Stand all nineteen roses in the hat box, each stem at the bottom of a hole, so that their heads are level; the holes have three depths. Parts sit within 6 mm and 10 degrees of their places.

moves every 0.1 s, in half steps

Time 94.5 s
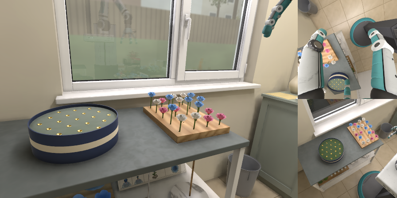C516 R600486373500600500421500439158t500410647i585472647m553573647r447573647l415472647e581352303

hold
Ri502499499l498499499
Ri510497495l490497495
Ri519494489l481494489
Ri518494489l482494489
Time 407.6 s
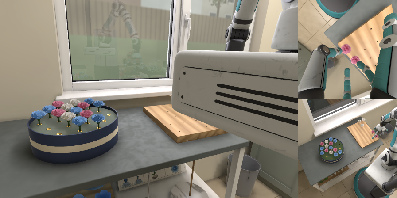C516 R583549427496600503461496592056t500464647i613464629m521529647r479529647l390464632e574403367

R507564504
R499558502
R496548500
R496538500
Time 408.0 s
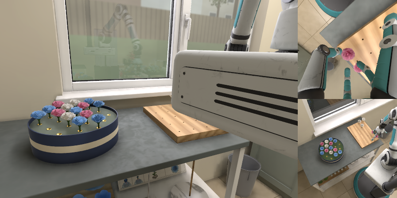C516 R583562428496600502462496592056t500464647i613464629m521529647r479529647l390464632e576411376

R498528499
R499520497
R501510498
hold
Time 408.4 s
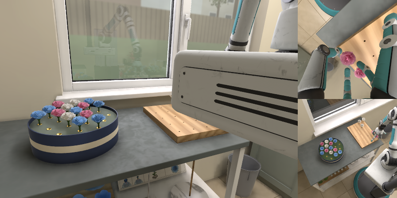C516 R583567429496600503462496592056t500464647i613464629m521529647r479529647l390464632e577415380

hold
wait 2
R499498497
R498498496
R498498496
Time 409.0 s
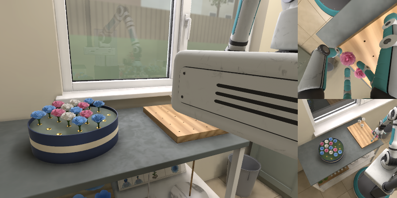C516 R583567428496600503462496592056t500464647i613464629m521529647r479529647l390464632e577414380

hold
hold
Rt500504500m498496500r502497500
Rt500508500m496494500r505494500
Rt500511500m494491500r506491500
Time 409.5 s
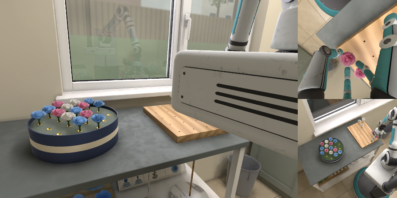C516 R583567428496600503462496592046t500469647i613464629m519525647r481526647l390464632e577414380

Rt500506500m496495500r503495500
Rt500506499m496495499r503495499
Rt500504498m498497498r502498499
Rt500507497i497501503m497495497r504496498l499500499
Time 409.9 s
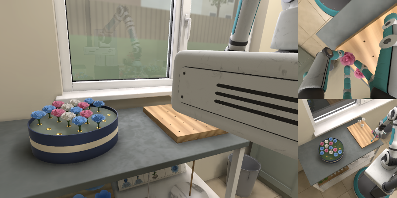C516 R583567428496600503462496592039t500473647i613464629m516523647r484522647l390464632e577414380

Rt500508496i494502505m496493496r504495497l503501503
Rt500507497m497494497l505502505
Rt500505498i494502505m497495498r503497498
Ri494502505
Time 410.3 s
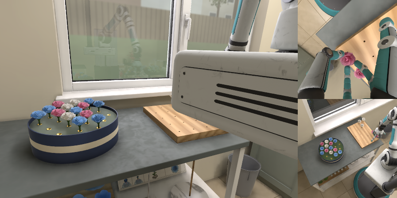C516 R583567428496600503462496592038t500473647i606466635m517523647r484522647l396467637e577414380

Ri494502504l501500501
Ri494502504
R501492498i494502504
R501484498
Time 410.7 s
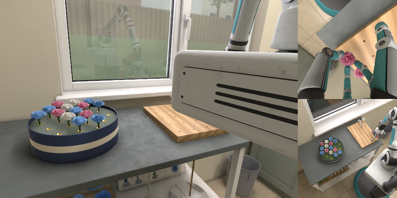C516 R583566428496600503462496592038t500473647i599468640m517523647r484522647l396467637e577414379

R502472497
R500460496
R502450497
R503440495
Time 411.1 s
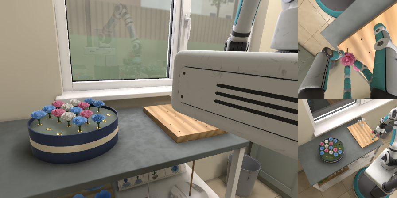C516 R583557428496600503462496592038t500473647i597469641m517523647r484522646l396466637e576409374

R495434492
R479430484
R456440480500502500500
R431462475500504500500
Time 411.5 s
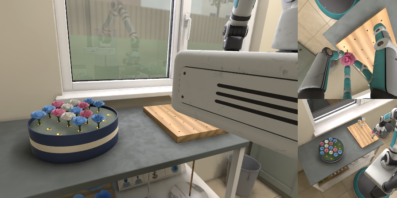C516 R576544425497600503463496593038t500473647i597469641m517523647r484522646l396466637e572400363

R415480470498506499500t500507497i498500501m497494497l501500500
R411486465498506499500t500506498m497495498
R412490464500506500500m497494498l501500501
R412492464499506502500t500507497i498501501r503496498l505502503
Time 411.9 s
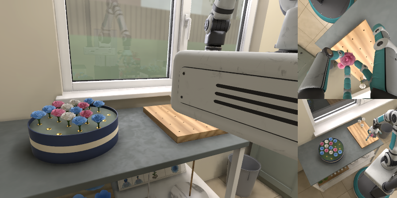C516 R557541417498600503467497594038t500473647i596469642m517523647r484522646l397467638e563396357

R412492464499506502500i497501502m496493497r504496498l506502504
R413492466499506502500i496502502l504501503
R414490467499506502500t500507497i496501502l505502503
R414490467499506502500i496501502l503501502
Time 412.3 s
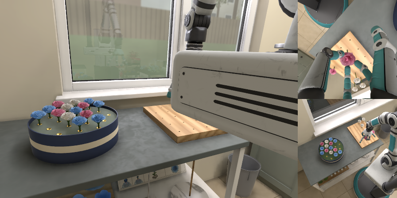C516 R537540410498600503472497596038t500474647i591470644m517523647r485522646l404469642e556394352

R414490465499504502500l501500500
R414490465499504502500l501500500
R413488466497506501500
R414486467497506501500l503501502
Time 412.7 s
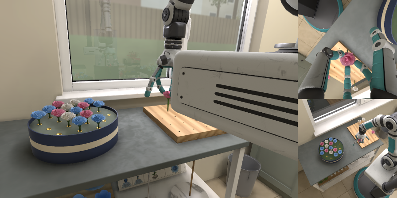C516 R517537402499600502476498597038t500474647i589471645m517523647r485522646l406469643e549394347

R415488466499506502500l504501502
R414490465499506502500
R415492463499506502500l501501500
R415494466499506502500r503496498l501501500
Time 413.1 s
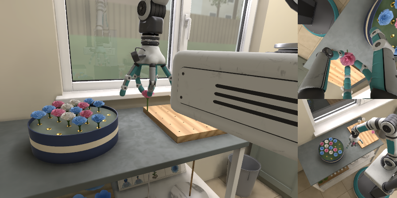C516 R498536394499600502480498598038t500474647i589471645m517523647r485522646l409471644e542394344

R419494468499506502500
R420492469499506502500l502500501
R420490469499506502500
R416488468499506502500
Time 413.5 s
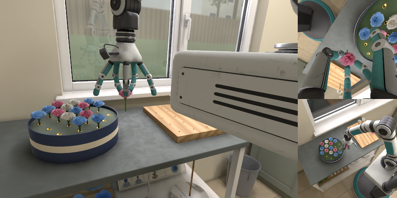C516 R479534387499600501485498599038t500474647i589471645m517523647r484522646l411471645e534396342

R416488468497506501500t500506497m496494497
R416488468497506501500i502500499m496495498r502497499l498500499
R418490470499506502500i503499499m496494498l497499498
R418492470499504502500t500505498i504499498m496495498l495499498
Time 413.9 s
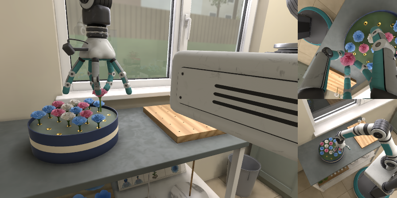C516 R460532380500600501490499599038t500474646i592470644m517523647r484522647l409470644e526400341

R418492470500504500500i504499498l495499498
R418492470500506500500i503499498l496499498
R418492470499506502500i503499498
R420496469499506502500
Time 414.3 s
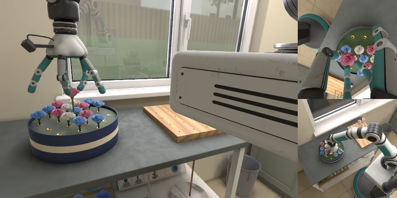C516 R441531373500600500494500600038t500474647i595469642m516523647r484522647l405469642e516405339

R436512474499504502500
R460536482499502502500
R480548490t500506497m496494497
R493546496t500505498m497494497
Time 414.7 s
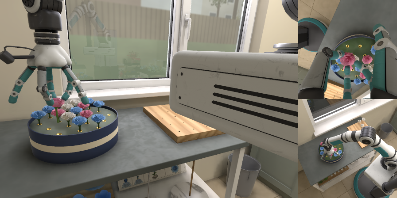C516 R433539370500600500496500600038t500474646i596469642m516523647r484522647l404469642e507412340

R501536498
R503526499l499500499
R503514499
hold
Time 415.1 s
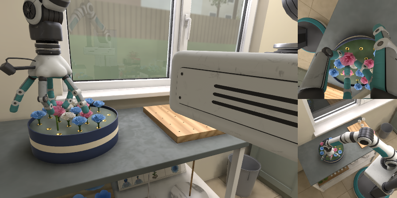C516 R432545370500600500496500600038t500473647i596469642m517523647r484522647l404469641e505415341

hold
R503498499
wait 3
R504496500
hold
hold
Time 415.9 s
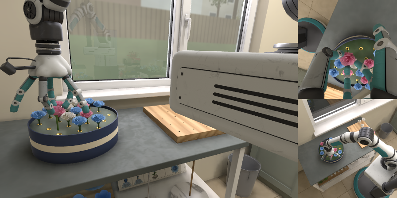C516 R433544370500600500495500600038t500473647i596469642m517523647r484522647l404469641e505415341

hold
R503500499
R503506499501500498500
R503508499502500497500
R501508498
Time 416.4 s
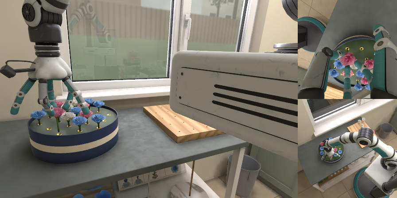C516 R432546370501600501495499600038t500473647i596469642m517523647r484522647l403469641e504416341

R503510499
R504510500
R504508500
R503508499
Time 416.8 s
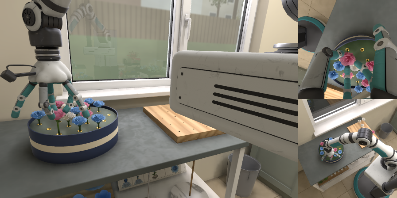C516 R433549370501600501495499600038t500473647i596469642m517523647r484522647l403469641e503417341

R503510499
R503510499
R503508499
R503508499
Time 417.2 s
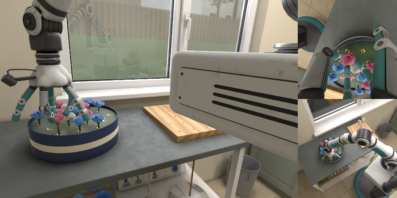C516 R433551370502600501495499600038t500473647i596469642m517523647r484522647l403469641e502419341

R503508499
R503508499
R503508499
R503508499
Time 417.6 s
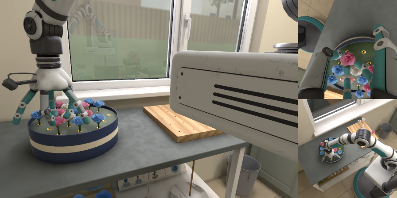C516 R433553370501600501495499600038t500473647i596469642m517523647r484522647l403469641e501420342

R503508499
R504506500
R504504500
R503502499
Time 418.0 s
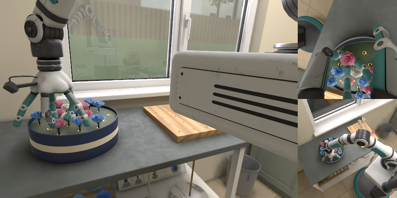C516 R433555370501600501495499600038t500473647i596469642m517523647r484522647l403469641e500421342

R503502499
R503504499
R503504499
R503496499t500507498i499500501m496494498r504497499l502500501
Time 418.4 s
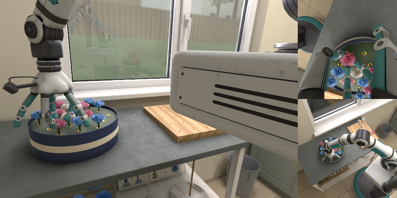C516 R433555370501600501495499600038t500473647i596469642m517523646r484522647l404469641e500421342

Ri498501501l503500502
Rt500507497i497501502r504497498l504501502
Ri497501501l503501502
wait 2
Rt500504499m497496499r502498499
Rt500501500m500499500r500499500
Rt500499500i501500500m500501500r500501500l499500499
